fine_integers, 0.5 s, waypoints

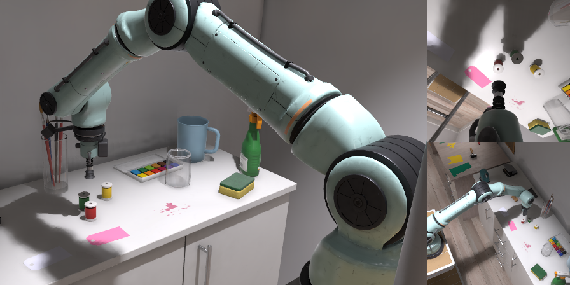R 960 -57 111, -1 0 -100, 86 -52 0, 40. Camera 0 516 627, 66 -67 -35, -69 -72 7
96021,-5699,11085,-27328,-15444,82,4000

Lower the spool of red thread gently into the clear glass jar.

96176,-5803,8837,-27222,-15698,-28,4000
